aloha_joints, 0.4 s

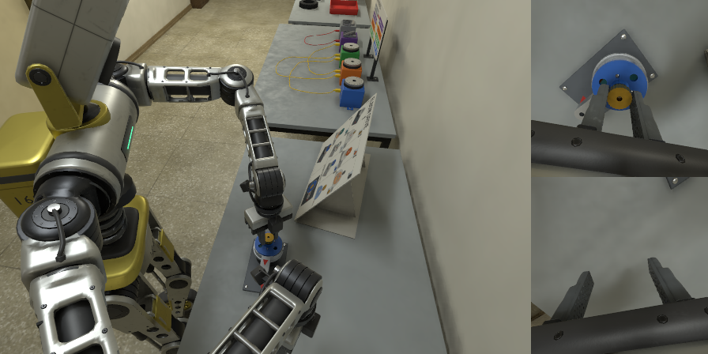R joints 78 72 -91 114 -99 80 -97, 380 -322 133, 0 0 -100, 64 77 0, 70. L joints 88 0 -109 87 -91 71 -165, 382 -67 101, 0 0 -100, 95 31 0, 28. Torso joints 486. Base. Camera 293 -525 786, 12 70 -70, 98 -18 0
[1.534, 0.006, -1.896, 1.512, -1.589, 1.241, -2.883, 0.26, 1.354, 1.255, -1.589, 1.987, -1.727, 1.392, -1.700, 0.64, 0.486, 0.000, 0.000, 0.000]

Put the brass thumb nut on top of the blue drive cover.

[1.531, 0.005, -1.898, 1.512, -1.592, 1.238, -2.878, 0.35, 1.354, 1.256, -1.589, 1.988, -1.727, 1.393, -1.699, 0.64, 0.486, 0.000, 0.000, 0.000]
